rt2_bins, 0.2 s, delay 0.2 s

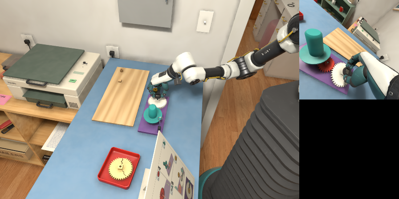R 430 -412 72, 0 0 -100, 88 -48 0, 26, tips 15 26 124, 24 67 125, 6 68 125, -10 42 56, -22 42 51. Base. Camera 700 273 783, -22 -67 -71, -95 30 2

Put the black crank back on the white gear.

0 129 128 121 128 128 128 224 128 128 128 128 128 128 128 128 128 128 128 128 128 128 128 128 128 128
